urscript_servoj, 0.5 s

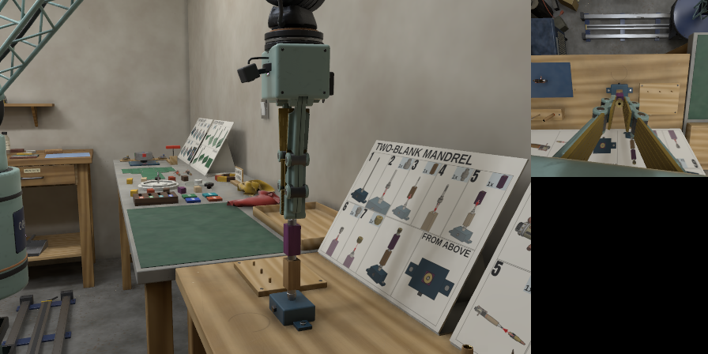R joints 51 55 58 0 66 137, 668 -781 193, 0 0 -100, 14 99 0, 18. Torso joints 176. Camera 394 -1458 346, 32 94 -15, 95 -32 0
servoj([0.8863, 0.9633, 1.0200, 0.0003, 1.1577, 2.3913])
rq_move(228)
set_torso([0.176])

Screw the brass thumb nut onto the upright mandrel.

servoj([0.8864, 0.9642, 1.0204, -0.0011, 1.1593, 2.7082])
rq_move(241)
